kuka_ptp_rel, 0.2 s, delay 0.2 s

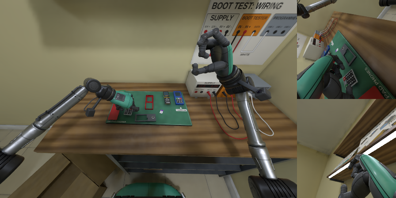R joints 25 26 2 110 144 -57 -51, 454 -130 337, -1 100 1, 27 -1 96, 28, tips 16 17 107, 16 77 108, 6 43 74, -10 40 66, -21 39 60. L joints 45 44 -39 108 79 -73 -60, 488 108 29, 26 -2 -96, 11 99 1, 30, tips 16 -16 107, 16 -78 108, 6 -44 74, -9 -40 66, -21 -39 59. Torso joints 205. Base. Head 0 36. Camera 162 1 454, 70 0 -72, 0 -100 0

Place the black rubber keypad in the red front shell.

R: PTP_REL {A1 -0.02, A2 0.03, A3 0.03, A4 0.01, A5 0.06, A6 -0.01, A7 -0.02}
R: GRIP(28.5)
L: PTP_REL {A1 -0.17, A2 -0.06, A3 -0.11, A4 -0.12, A5 -0.16, A6 0.20, A7 -0.15}
L: GRIP(30.2)
